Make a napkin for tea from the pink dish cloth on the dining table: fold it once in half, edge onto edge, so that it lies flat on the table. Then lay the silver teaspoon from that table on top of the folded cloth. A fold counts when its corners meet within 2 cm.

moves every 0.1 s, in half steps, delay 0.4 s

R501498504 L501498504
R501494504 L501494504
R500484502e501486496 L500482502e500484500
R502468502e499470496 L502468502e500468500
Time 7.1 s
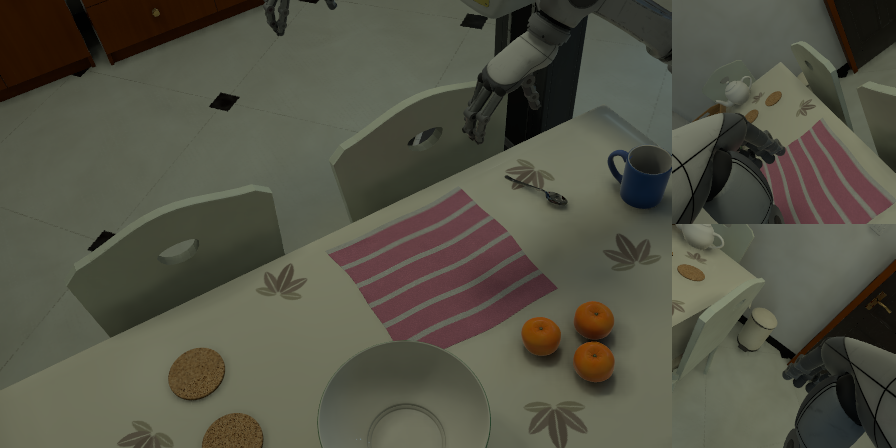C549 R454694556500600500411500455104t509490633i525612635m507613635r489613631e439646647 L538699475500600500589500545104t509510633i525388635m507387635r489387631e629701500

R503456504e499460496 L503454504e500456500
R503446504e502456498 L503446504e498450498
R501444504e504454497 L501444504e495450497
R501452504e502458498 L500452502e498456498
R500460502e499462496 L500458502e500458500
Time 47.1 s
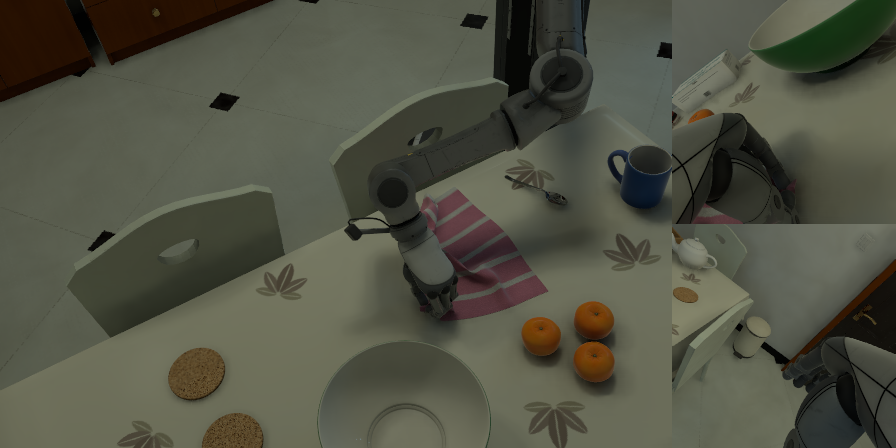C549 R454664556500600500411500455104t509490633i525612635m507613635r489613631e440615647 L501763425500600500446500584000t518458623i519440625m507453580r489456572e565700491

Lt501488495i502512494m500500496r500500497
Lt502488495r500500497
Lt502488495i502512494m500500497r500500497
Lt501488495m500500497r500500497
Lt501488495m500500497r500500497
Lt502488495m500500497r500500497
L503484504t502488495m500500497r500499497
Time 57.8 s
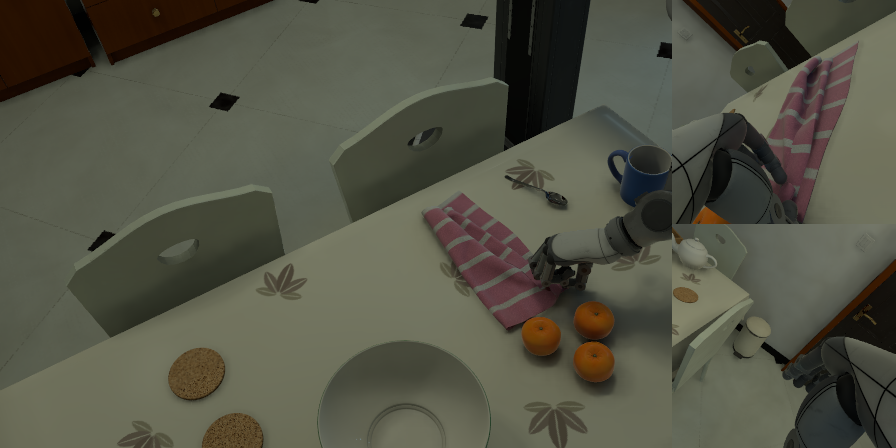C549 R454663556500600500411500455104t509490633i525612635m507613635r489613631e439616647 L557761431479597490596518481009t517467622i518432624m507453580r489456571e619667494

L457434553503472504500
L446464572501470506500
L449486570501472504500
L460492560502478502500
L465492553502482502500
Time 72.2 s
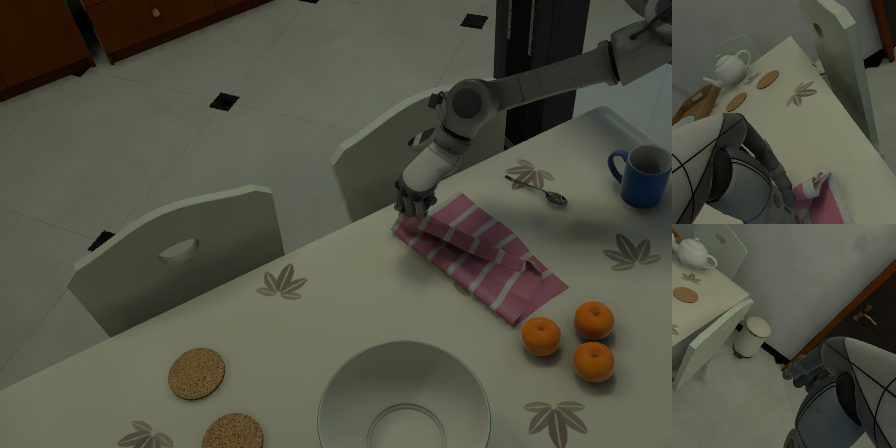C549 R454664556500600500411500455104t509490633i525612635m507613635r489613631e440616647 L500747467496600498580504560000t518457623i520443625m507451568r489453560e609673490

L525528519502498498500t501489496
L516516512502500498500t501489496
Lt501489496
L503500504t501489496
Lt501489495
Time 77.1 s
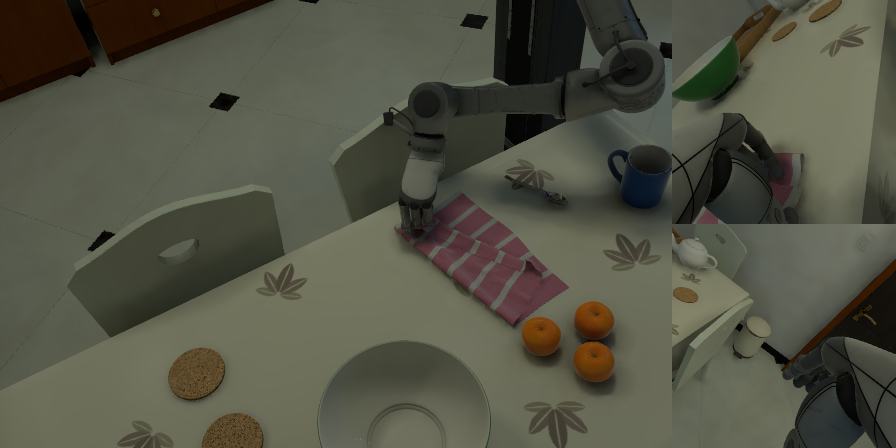C549 R454664556500600500411500455104t509490633i525612635m507613635r489613631e440616647 L499762476500600500531500595019t516473622i517425624m507453580r489456571e596701494

Lt501495500i500506500
Lt501495500i500506500
Lt501495500i501506500
Lt501495500i501506499
Lt501495500i501506499
Lt501495500i500506500
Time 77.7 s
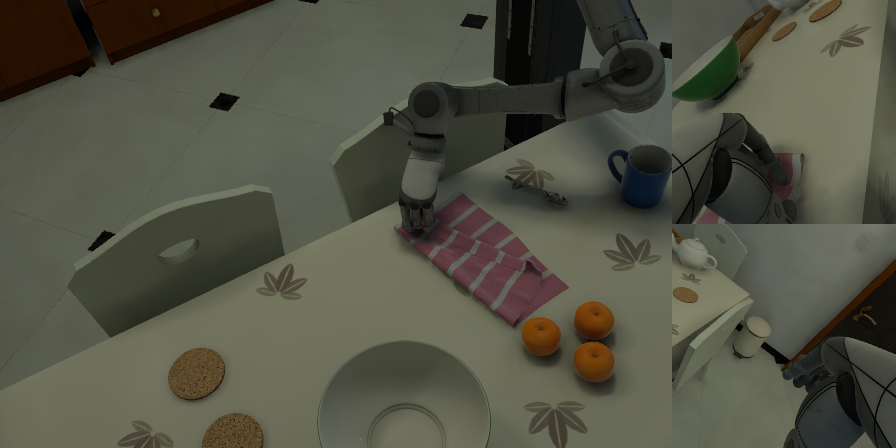C549 R454664556500600500411500455104t509490633i525612635m507613635r489613631e440616647 L499762476500600500531500595006t517465622i518434624m507453580r489456571e596701494

Lt501495500i500505500
Lt501495500i501505500
Lt501495500i501505499
Lt501494500i501506498
Lt500497499i500503498
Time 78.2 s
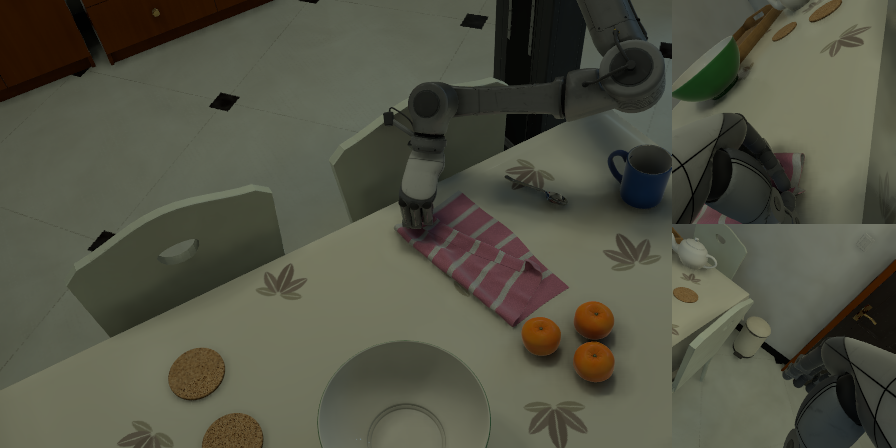C549 R454664556500600500411500455104t509490633i525612635m507613635r489613631e440616647 L499762476500600500531500595000t518458622i519442624m507453580r489456571e596701494

Lt501494497i501506496m500500499r500500499
Lt501490496i501509495m500500496r500500497
Lt501489495i502511494
Lt501489495m500500497r500500497
Lt501489495m500500497r500500497
Lt501489495m500500497r500500497
Lt501489495m500500497r500500497
Lt501489495m500500497r500499497
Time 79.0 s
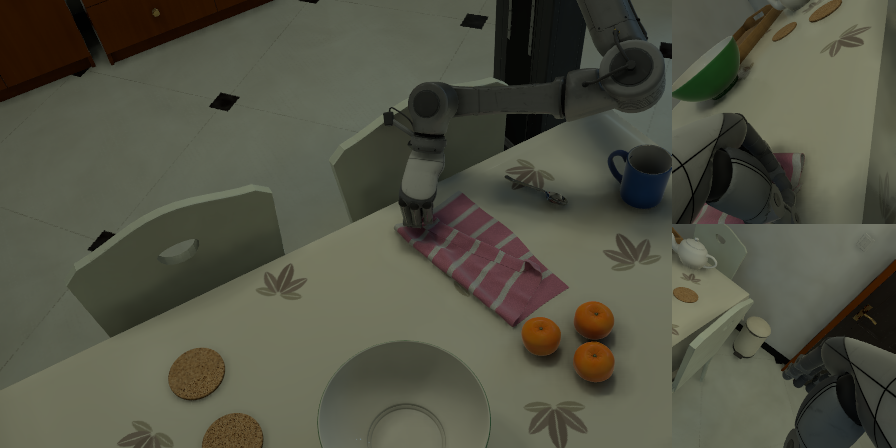C549 R454664556500600500411500455104t509490633i525612635m507613635r489613631e440616647 L499762476500600500531500595000t518456623i520444624m507453576r489456568e596701494

L501496504t501489495m500500497r500499497
L505482505t501489495m500500497r500499497
L509468507t501489495m500500497
L518462512501498506500t501489495m500499497r500499498
L526464514504496512500t501489495
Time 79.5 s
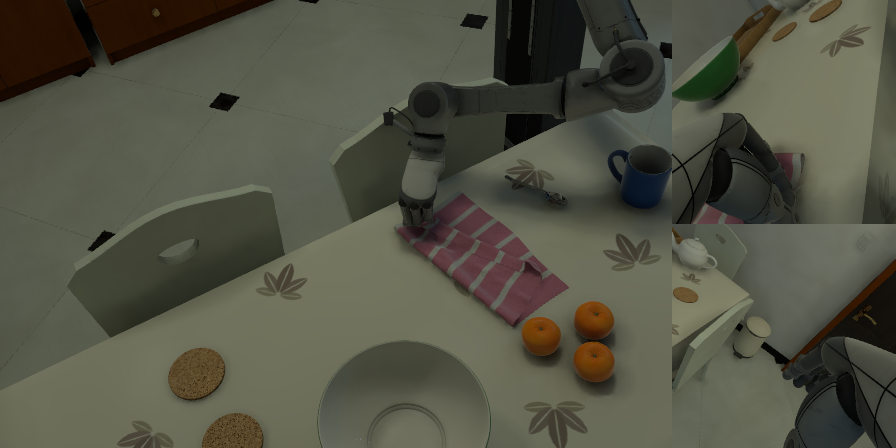C549 R454664556500600500411500455104t509490633i525612635m507613635r489613631e440616647 L499762476500600500531500595000t518456623i520444624m507452572r489455563e596701494

L533472516504492514500t501489495r500499499
L533482516506490515500t501489495
L530488514504492516500t501489495e544482508
L524490515504494514500t501489495
L514492510503496508500t501489495
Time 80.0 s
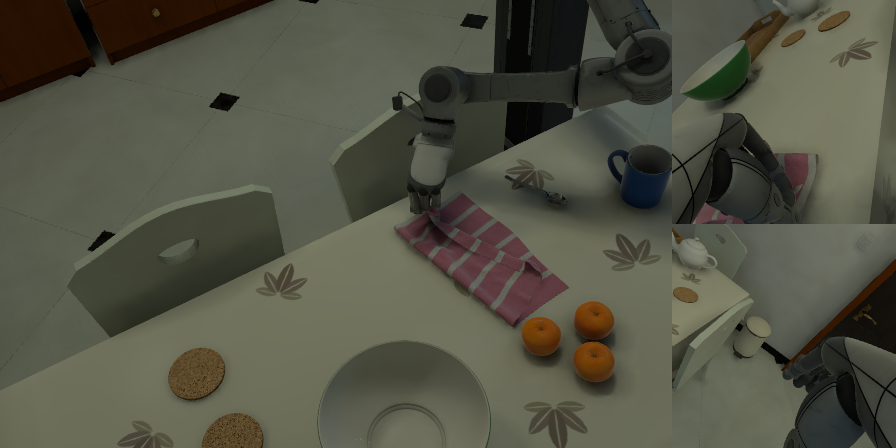C549 R454663556500600500411500455104t509490633i525612635m507613635r489613631e440616647 L503754479494600501529500596000t518456623i520444624m507451568r489454560e601696493

Lt501489495
Lt501489495
Lt501489495
Lt501489495
L505498503496504501500t501489495
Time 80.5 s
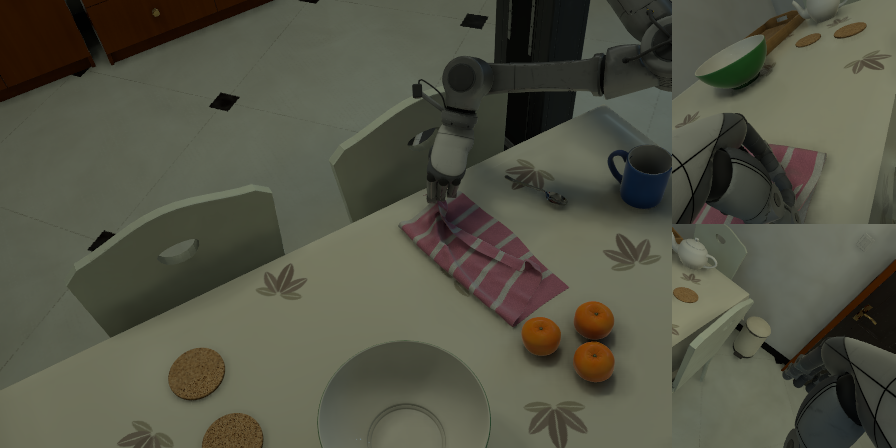C549 R454663556500600500411500455104t509490633i525612635m507613635r489613631e440616647 L509752482483598504523500597000t518456623i520444624m507451568r489454560e611692495

L507498505494510503500t501489495
L509500509492516503500t501489495
L509500509490522501500t501489495
L512500510488524502500t501489495
L512502510488524504500t501489495
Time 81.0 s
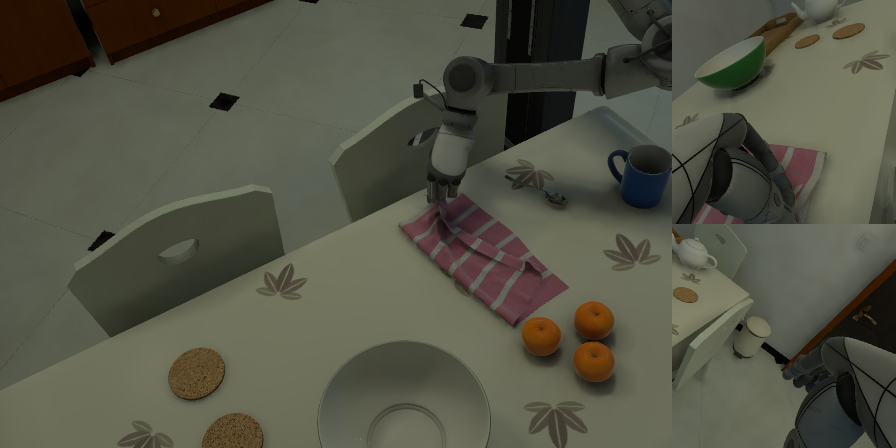C549 R454664556500600500411500455104t509490633i525612635m507613635r489613631e440616647 L509752482483599503525501597000t518456623i520444624m507451568r489454560e612692495

L511502508488524504500t501489495
L511502508488522504500t501489495
L512502510490522503500t501489495
L512502510490524503500t501489495e521480507
L511502508488524504500t501489495e521482507
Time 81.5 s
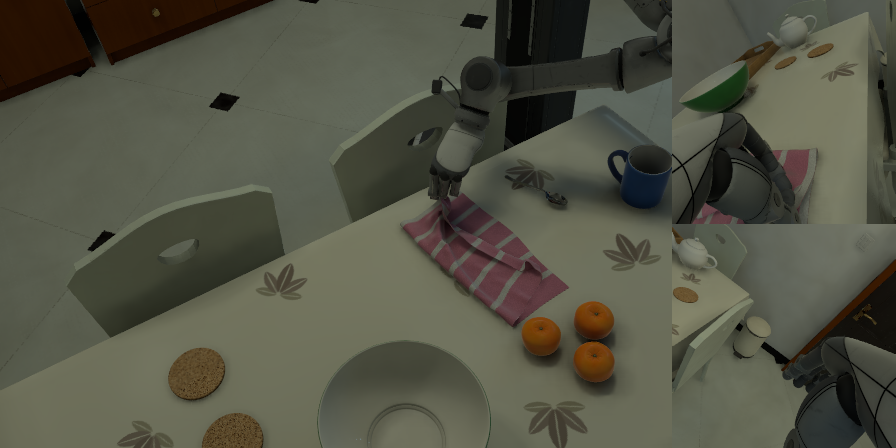C549 R454664556500600500411500455104t509490633i525612635m507613635r489613631e440616647 L511753483481598497544511589000t519456623i520444624m507451568r489454560e618688497

L514502510488522504500t501489495
L516508512488522504500t501489495
L518516514489522506500t501489495
L520522515489522506500t501489495
L520522515489520506500t501489495
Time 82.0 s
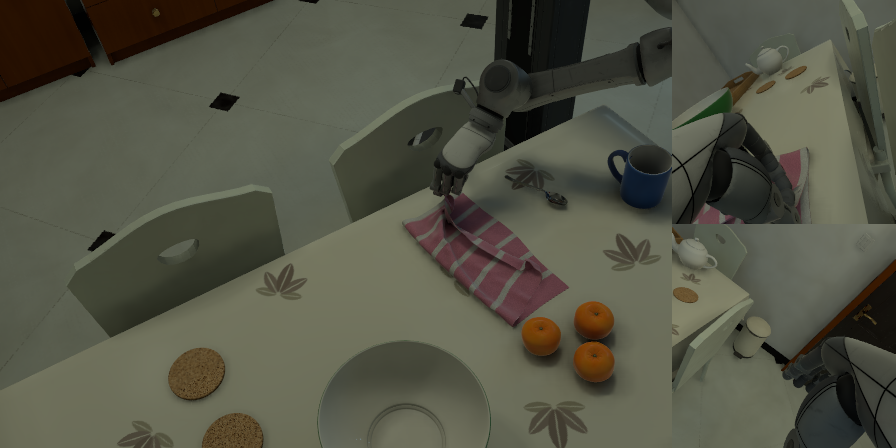C549 R454664556500600500411500455104t509490633i525612635m507613635r489613631e440616647 L514754485478597491562521576000t519456623i520444624m507451568r489454560e625684499

L518520514491518505500t501489495
L514516510492514503500t501489495
L509510507t501489495
L505500503498502500500t501489495
L502498502t501489495
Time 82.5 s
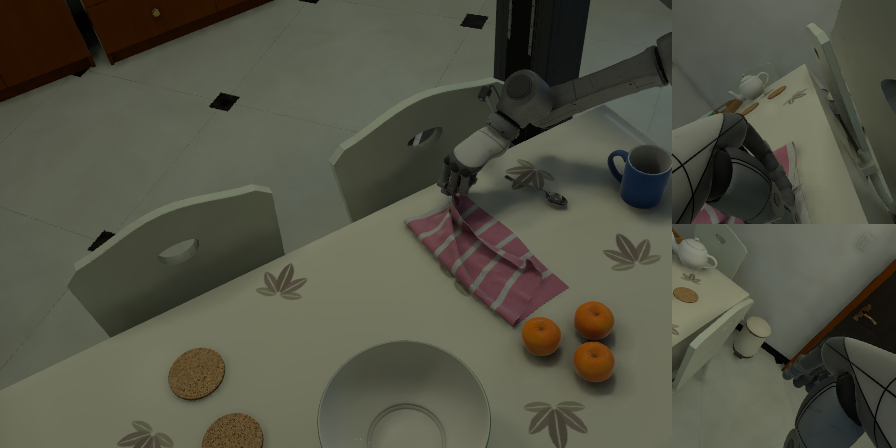C549 R454663556500600500411500455104t509490633i525612635m507613635r489613631e440616647 L519759488471595486574531559000t519456623i520444624m507451568r489454560e633686506

L500498502t501489495
Lt501489495
Lt501489495
Lt501490496i502509495
Lt500496497i501503497m500501503r500501503
Lt499506499i499493499m500501505r500501507
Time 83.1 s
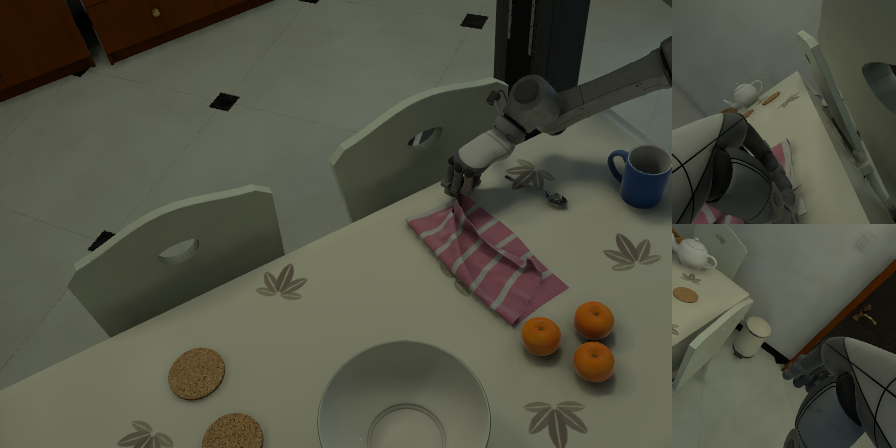C549 R454664556500600500411500455104t509490633i525612635m507613635r489613631e440616647 L520761489470594485577533555000t519456623i520444624m507451568r489454560e636689509

Lt498511500i498487500m500501508r500503510
Lt498512500i498487500
Lt499507500i499493500r500501504
Lm500500502
Lm500500502r500500501
Lm500500502
Lm500500502
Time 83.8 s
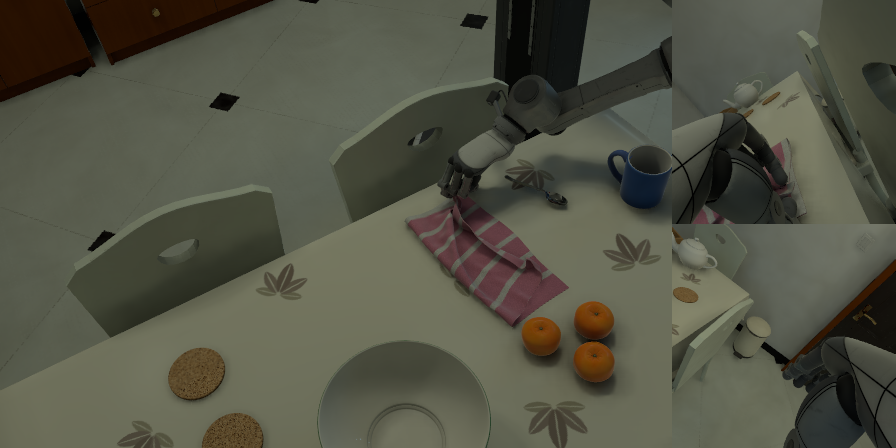C549 R454664556500600500411500455104t509490633i525612635m507613635r489613631e440616647 L520761489470594485577533555008t517466622i518432623m507453576r489457570e636689509

Lm500500502
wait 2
L500478500502498498500t499503500i499497500
L501456496505498493500t499507500i499494500e481432466
L506438483508494487500t499509500i499491500e471386452
L509434466510490482500t499508500i499493500e459364451
L516454439512488482500e452374464
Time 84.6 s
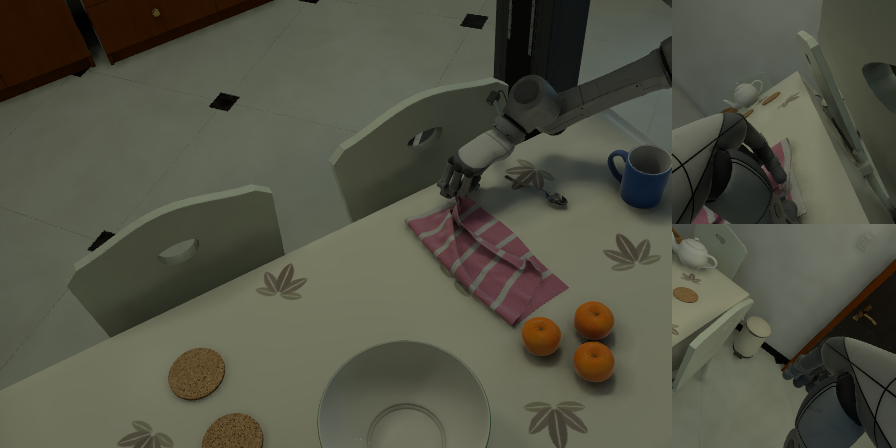C549 R454664556500600500411500455104t509490633i525612635m507613635r489613631e440616647 L520761489470594485577533555009t517467622i518431623m507453580r489457571e636689509

L524482416512484482500
L529496403510484482500
L529498405508484485500
L528498415506486487500
L524498428506488487500
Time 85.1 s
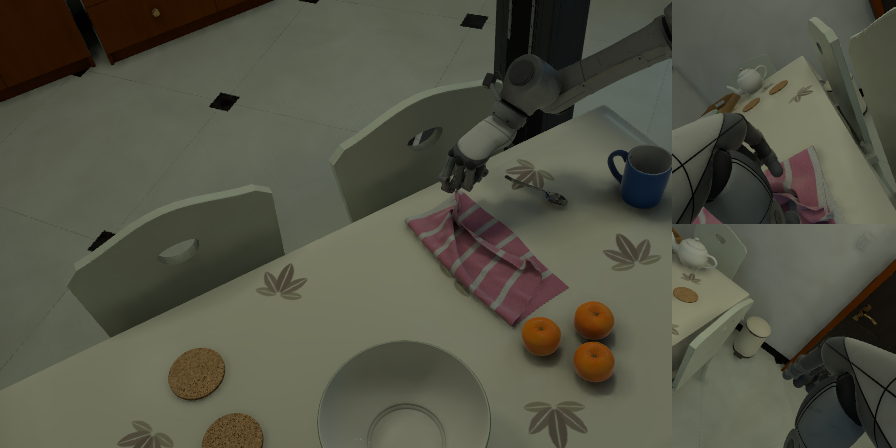C549 R454664556500600500411500455104t509490633i525612635m507613635r489613631e440616647 L523748481482598491576519562024t515477622i517421623m507453580r489457571e628661499

L518498445505490489500
L514498460501492492500
L509498480499496496500
hold
hold
